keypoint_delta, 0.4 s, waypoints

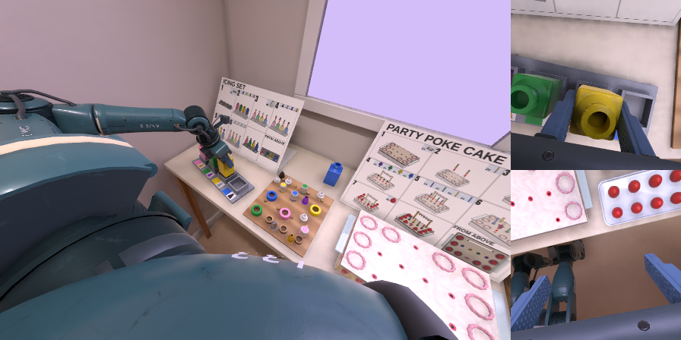R 451 242 -89, 0 100 0, 79 0 -62, 110. L -110 436 466, 25 94 23, 67 0 -74, 45. Base. Head 38 46. Camera 534, 0 72 69, 100 0 0

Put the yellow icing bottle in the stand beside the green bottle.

R500500500 L500509500494500507505500495 B500500500 E499500
